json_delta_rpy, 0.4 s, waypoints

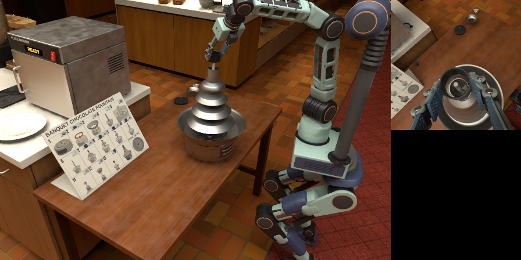R 476 110 483, 41 -41 -82, -70 -71 0, 49. Base. Camera 151 1313 923, 27 -80 -54, -95 -33 1

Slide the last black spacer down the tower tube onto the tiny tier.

{"arm": {"position": {"x": 0.3, "y": 0.5, "z": -26.1}, "rotation": {"roll": 0.2, "pitch": 0.1, "yaw": 0.1}, "grip": 0.28}}
